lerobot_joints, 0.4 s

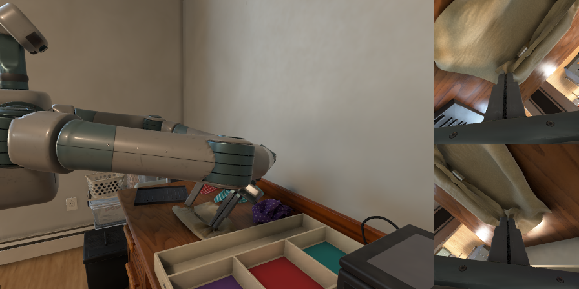R joints 84 37 -96 77 -62 106 -168, 541 -255 36, -64 9 -76, 37 -84 -40, 2. L joints 84 1 -98 59 125 -97 17, 537 -73 35, -64 -8 -77, -48 -74 48, 2. Torso joints 585. Base. Camera 158 -876 423, 52 84 -18, 85 -52 2
{"right_j1.pos": 84.2, "right_j2.pos": 36.7, "right_j3.pos": -96.3, "right_j4.pos": 77.4, "right_j5.pos": -62.4, "right_j6.pos": 106.0, "right_j7.pos": -168.3, "right_grip.pos": 2, "left_j1.pos": 84.4, "left_j2.pos": 1.2, "left_j3.pos": -97.7, "left_j4.pos": 59.4, "left_j5.pos": 125.3, "left_j6.pos": -97.3, "left_j7.pos": 17.2, "left_grip.pos": 1, "t1.pos": 584.6, "forward.pos": 0.0, "left.pos": 0.0, "turn_left.pos": 0.0}

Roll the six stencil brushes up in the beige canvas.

{"right_j1.pos": 84.3, "right_j2.pos": 36.6, "right_j3.pos": -96.4, "right_j4.pos": 77.3, "right_j5.pos": -62.5, "right_j6.pos": 106.2, "right_j7.pos": -168.0, "right_grip.pos": 17, "left_j1.pos": 84.4, "left_j2.pos": 1.3, "left_j3.pos": -97.7, "left_j4.pos": 59.4, "left_j5.pos": 125.3, "left_j6.pos": -97.4, "left_j7.pos": 17.1, "left_grip.pos": 17, "t1.pos": 584.6, "forward.pos": 0.0, "left.pos": 0.0, "turn_left.pos": 0.0}
